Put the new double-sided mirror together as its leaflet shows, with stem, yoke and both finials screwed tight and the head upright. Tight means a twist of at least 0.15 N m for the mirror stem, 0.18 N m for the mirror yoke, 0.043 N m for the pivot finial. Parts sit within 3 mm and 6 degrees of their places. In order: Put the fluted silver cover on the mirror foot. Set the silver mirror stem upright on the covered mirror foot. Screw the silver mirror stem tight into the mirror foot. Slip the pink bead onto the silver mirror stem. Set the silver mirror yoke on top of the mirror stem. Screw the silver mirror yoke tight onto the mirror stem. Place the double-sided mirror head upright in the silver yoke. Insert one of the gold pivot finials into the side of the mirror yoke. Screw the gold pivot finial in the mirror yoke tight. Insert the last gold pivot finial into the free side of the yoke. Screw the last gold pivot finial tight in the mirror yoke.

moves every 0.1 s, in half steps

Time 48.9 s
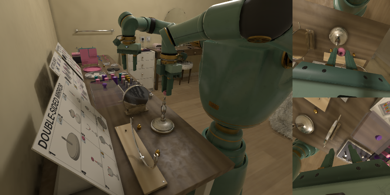C527 R481561444500600499403501524045e510511509 L525572393500600500543500410026e559501330

R440484564500398500500 L499512526
R442486560502406500500 L500506512
R454488549502426502500 L500502506
R473492531502452502500
R485494518500472502500
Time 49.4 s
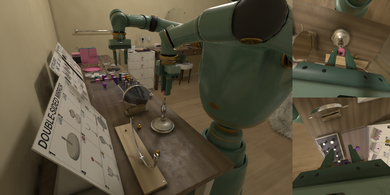C527 R469558457500600500409500458045e513508513 L524573396500600500543500410026e557502333

R492496510500484500500 L502500498
R496498504502492500500
hold
hold
R502498500
L500500500
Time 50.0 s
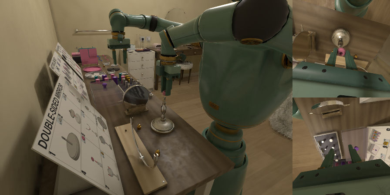C527 R468558458500600500412500453045e514508513 L524573396500600500543500410026e557502333

L498506502
L498512504
L500514502
L500518500
L502528500
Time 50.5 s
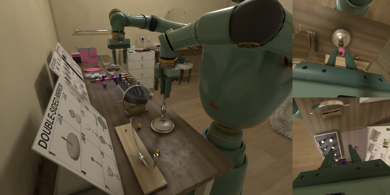C527 R468558458500600500412500453045e514508513 L524577396500600500543500410026e556505334

L502538502
L500530502
L500516500
hold
hold
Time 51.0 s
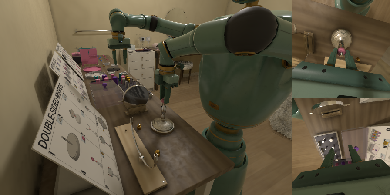C527 R468558458500600500412500453045e514508513 L524583396500600500543500410026e555509334

hold
L502502500500500500519
hold
hold
hold
L502482500
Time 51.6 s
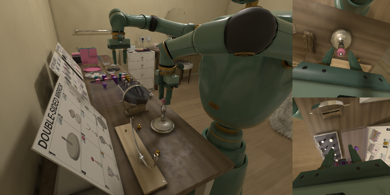C527 R468558458500600500412500453045e514508513 L524583396500600500543500410045e555509334

L502452498
L488440488500512500500
L467450467500532500500
L446478450500548500500e503528476
L436514438500558500500e499554476
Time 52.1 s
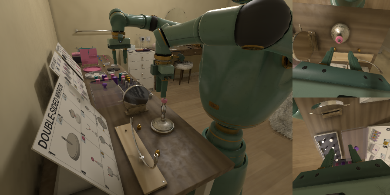C527 R468558458500600500412500453045e514508513 L517572390500600501523501403045e557507330

L436538432498564500500e499568478
L442548428498566500500
L454556425500568502500
L466560423500568502500
L479566419498568502500
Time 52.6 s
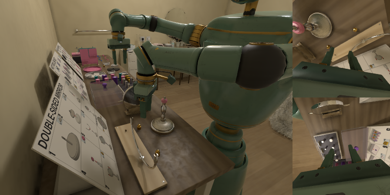C527 R468558458500600500412500453045e514508513 L503585370501600501460501408045e558525324

L489570420498566502500
L495572420500566502500
L498570422500564502500
L500558432498554502500
L501542454498538502500
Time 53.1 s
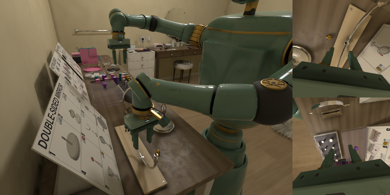C527 R468558458500600500412500453045e514508513 L501604349500600501416501446045e565541316

L501526472500524502500
L501514484500512500500
L500506492498506500500
hold
hold
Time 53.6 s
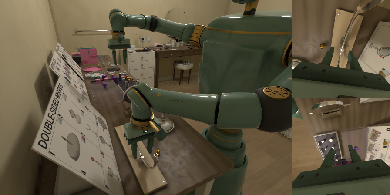C527 R468558458500600500412500453045e514508513 L501608345500600500409500458045e567543316

hold
L500520500
L498538500500498500500
L498532500
L498518500500498502460
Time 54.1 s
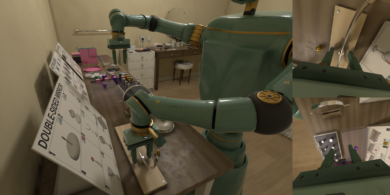C527 R468558458500600500412500453045e514508513 L500614345500600500410500457044e566547317

L500508502500498502460
L502500500500498500469
hold
hold
hold
L500470500
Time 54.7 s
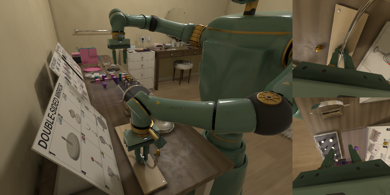C527 R468558458500600500412500453045e514508513 L500615345500600500410500456017e567547318

L500438502
L506416508500498500500
L511410520500494500500
L521418543500488498500
L530432565502482498500
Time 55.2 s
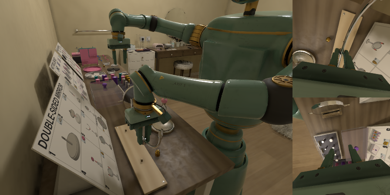C527 R468558458500600500412500453045e514508513 L502595349499600500413499451017e566536314

L536440577502478498500
L537444581500476498500
L539448583500476498500
L539450583502476498500
L539454585502476498500
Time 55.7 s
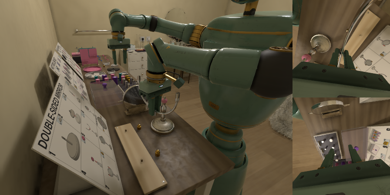C527 R468558458500600500412500453045e514508513 L512580371499600500426500433017e562523318

L539458587500476500500
L539468589500476500500
L539478587502478498500
L530490563502484498500
L521500541500490500500
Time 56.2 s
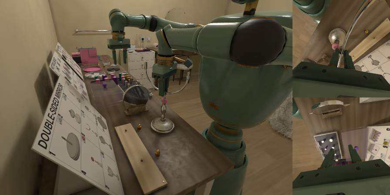C527 R468558458500600500412500453045e514508513 L522573393500600500441500419017e556513329

L513502524500494500500
L508500514502496500500
hold
hold
hold
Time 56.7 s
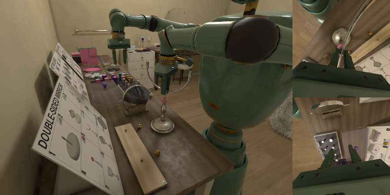C527 R468558458500600500412500453045e514508513 L524573396500600501443500417017e556513331

L502506500
L502512502
L502514502
L502516500
L502516500
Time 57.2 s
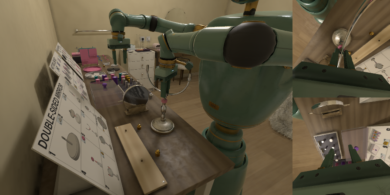C527 R468558458500600500412500453045e514508513 L524577396500600501443500418017e555515331

L502512500500506500500
L502506500500544500500
L504504500500586500500
L504504500500604500500
L502504500498608500500
